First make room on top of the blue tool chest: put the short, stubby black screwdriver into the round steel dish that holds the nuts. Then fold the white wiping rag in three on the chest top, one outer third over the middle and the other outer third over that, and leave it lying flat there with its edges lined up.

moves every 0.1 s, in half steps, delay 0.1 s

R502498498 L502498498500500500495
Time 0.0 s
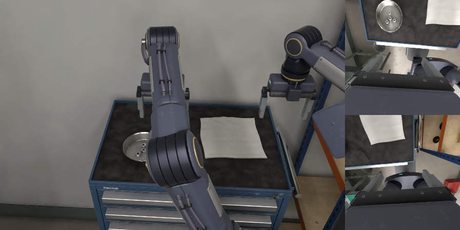C539 R576653435500600500600500493110e624613376 L491652435500600500600500493110e497614359

L501512520502492502500
L502534556507478503489
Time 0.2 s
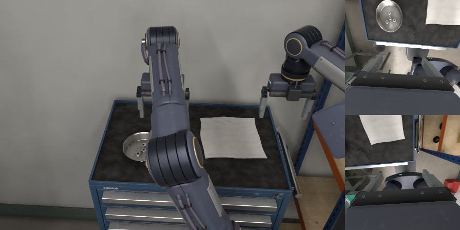C539 R576653435500600500600500493110e624613376 L491652435500600500600500493110e497614359

L502550581509468505500
L501552589509466505495
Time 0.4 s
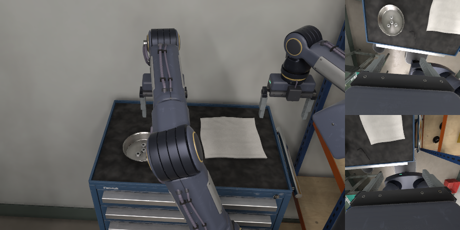C539 R576653435500600500600500493110e624613376 L491658445498600503600502507099e498614366

L501550587511466504500
L499552589511464504495
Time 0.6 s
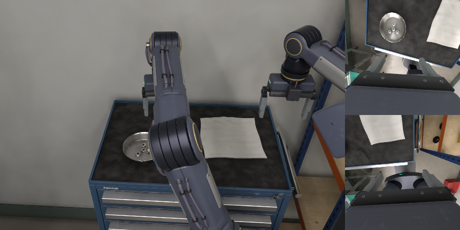C539 R576653435500600500600500493110e624613376 L491662452496600505599503516094e498615370

L499550587511466506500
L499552587511466506494
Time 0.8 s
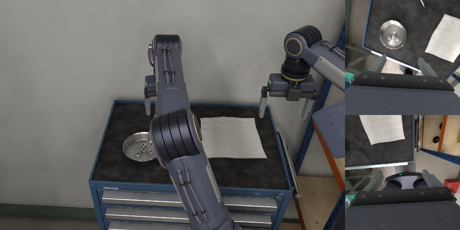C539 R576653435500600500600500493110e624613376 L491669464493599508595505532089e499617381

L501550585511466504500
L501550585511466504495
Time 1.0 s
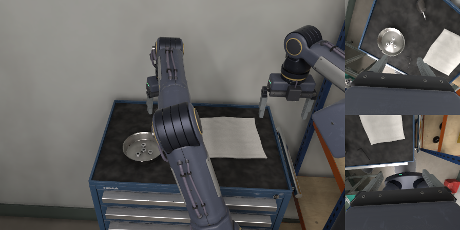C539 R576653435500600500600500493110e624613376 L491675473490599510590505543083e500619389

L501550587511466506500
L501550587511466506494
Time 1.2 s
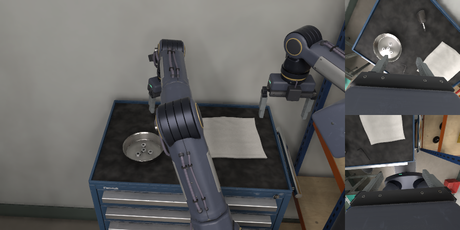C539 R576653435500600500600500493110e624613376 L490679480487598512585505552078e501620393

L499550587511466504500
L499550587511466504495
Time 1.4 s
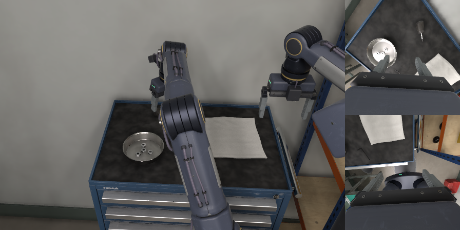C539 R576653435500600500600500493110e624613376 L490686492483598514576504565072e504626406

L499552585511466506500
L500552583513466506497
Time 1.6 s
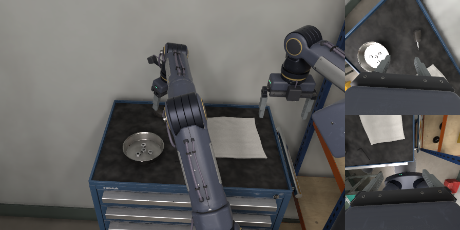C539 R576653435500600500600500493110e624613376 L490692501479597515567503574067e507632414

L497550575511470504500
L496548567509476505500
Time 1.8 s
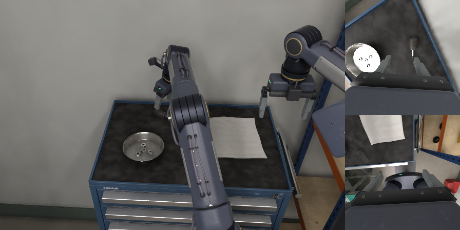C539 R576653435500600500600500493110e624613376 L490696508477596516560502580064e508636418

L493556558507484503500
L491562548
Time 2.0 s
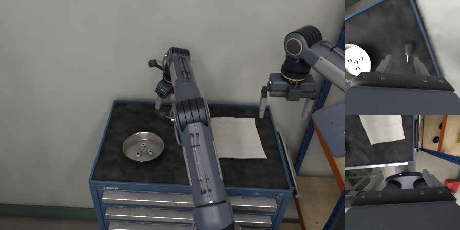C539 R576653435500600500600500493110e624613376 L489702515474595516554501584064e511644426

L490548530
L496522511
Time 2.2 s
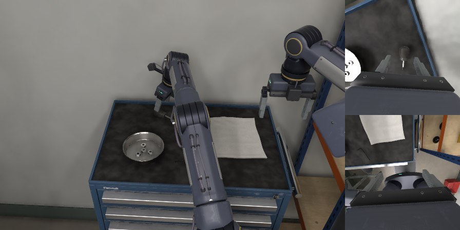C539 R576653435500600500600500493110e624613376 L488709520474595516552500585064e511651431

L502500500
hold
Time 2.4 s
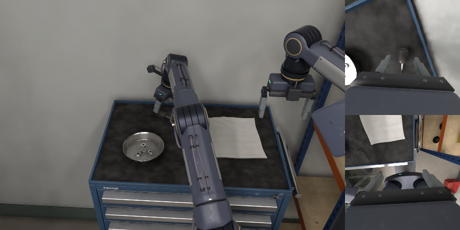C539 R576653435500600500600500493110e624613376 L487710521474595516553500585064e511654433

L502498498
R502500498
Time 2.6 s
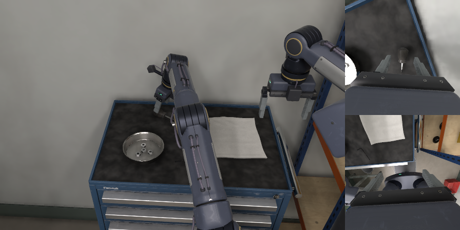C539 R576653435500600500600500493110e624613376 L488710521474595517553500585064e511654433

L500504498
L496522501500498500500
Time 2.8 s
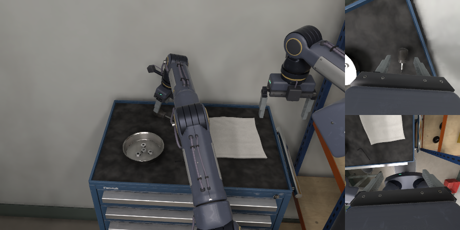C539 R576653435500600500600500493110e624613376 L487710521474595517553500585064e511655433

L490542501500496500500
L486550504500496500500
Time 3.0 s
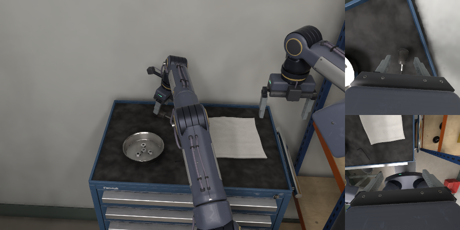C539 R576653435500600500600500493110e624613376 L486715521474595516552500586064e511657434

L488546504
L496526503500498500500
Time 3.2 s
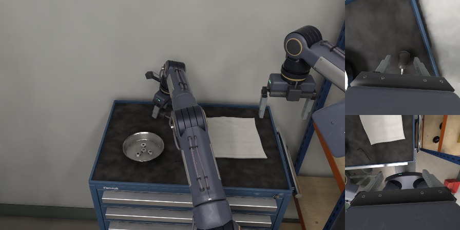C539 R576653435500600500600500493110e624613376 L485720522474595516551500586064e510659435

L500508498
hold
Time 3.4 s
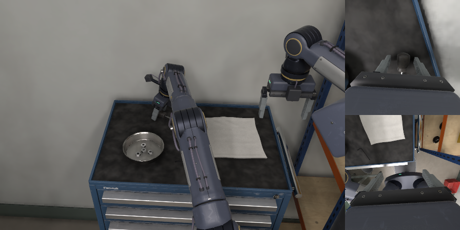C539 R576653435500600500600500493110e624612376 L485722522474595515550500587064e510660435

hold
hold
hold
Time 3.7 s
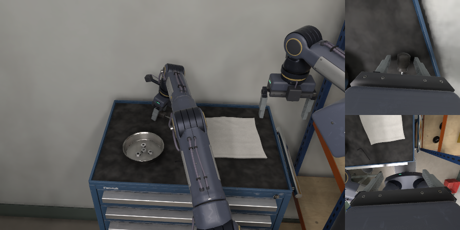C539 R576653435500600500600500493110e624612376 L485722522474595515550500587064e510660435

L503496495
L503494495
hold
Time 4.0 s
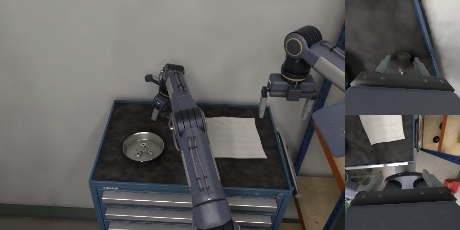C539 R576653435500600500600500493110e624612376 L485721522474595515550500587064e510660435

hold
hold
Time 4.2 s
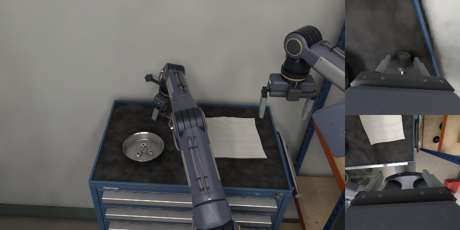C539 R576653435500600500600500493110e624613376 L485721522474595515550500587064e510660435

L501498496500500500460
L501498496500500500460
L502498498500500500460
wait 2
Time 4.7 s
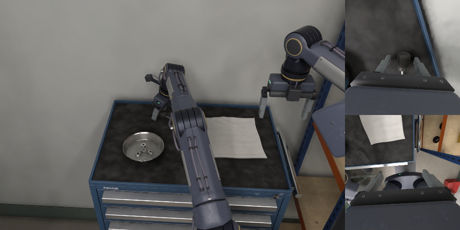C539 R576653435500600500600500493110e624613376 L485721522474595515550500587062e510660435

L501498496500500502466
hold
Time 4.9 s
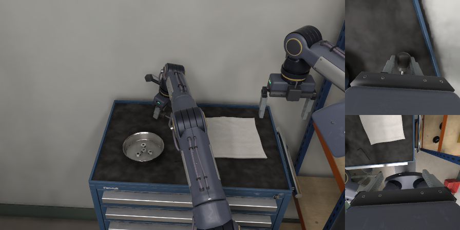C539 R576653435500600500600500493110e624613376 L485721522474595515550500587035e510660435

hold
hold
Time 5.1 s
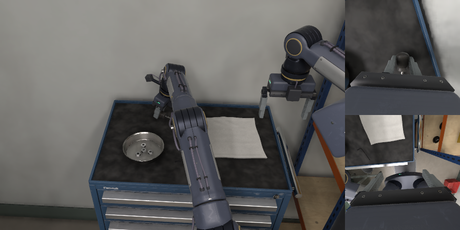C539 R576653435500600500600500493110e624612376 L485721522473595515550500587035e510659435

L502498498
hold
hold
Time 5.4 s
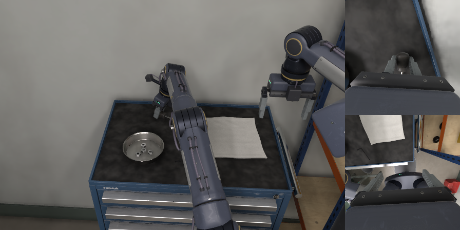C539 R576653435500600500600500493110e624613376 L485721522473595515550501587035e510660435

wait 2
L504458489
L505420479
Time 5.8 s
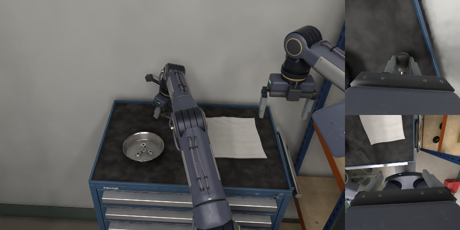C539 R576653435500600500600500493110e624613376 L485721522473595515550501587035e510658434

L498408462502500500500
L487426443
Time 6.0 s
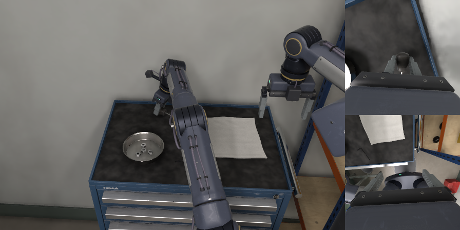C539 R576653435500600500600500493110e624612376 L485711519473595515550500586035e510651431

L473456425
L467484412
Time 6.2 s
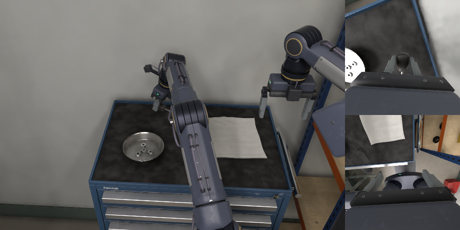C539 R576653435500600500600500493110e624612376 L483704513473595516550500586031e508642423

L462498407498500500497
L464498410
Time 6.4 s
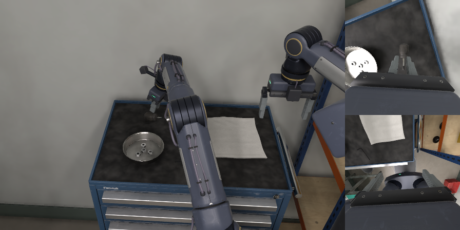C539 R576653435500600500600500493110e624613376 L479704503473595516550500586021e505634415

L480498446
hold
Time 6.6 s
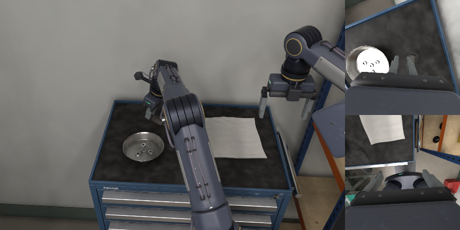C539 R576653435500600500600500493110e624613376 L476704497473595516550500586018e504631411

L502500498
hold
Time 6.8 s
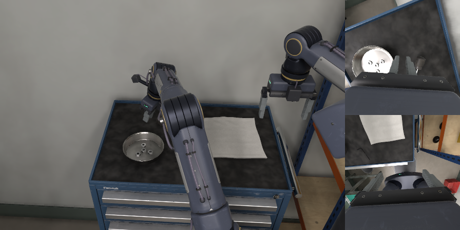C539 R576653435500600500600500493110e624613376 L475704495473595516550500586018e503630410

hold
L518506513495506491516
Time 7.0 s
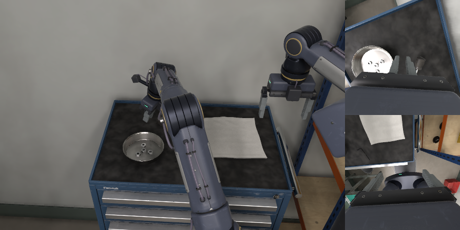C539 R576653435500600500600500493110e624613376 L475704494473595515550500586018e503630410

L535516531487512482531
R502500500 L542520540484514476500
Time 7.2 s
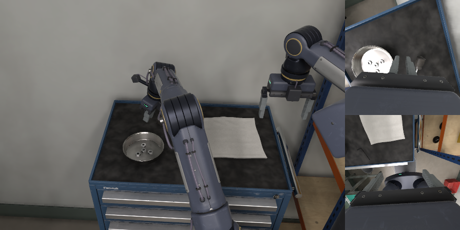C539 R576653435500600500600500493110e624613376 L476704495476596514552500586018e503631411

L542518540484512476540
L542518540484512476540
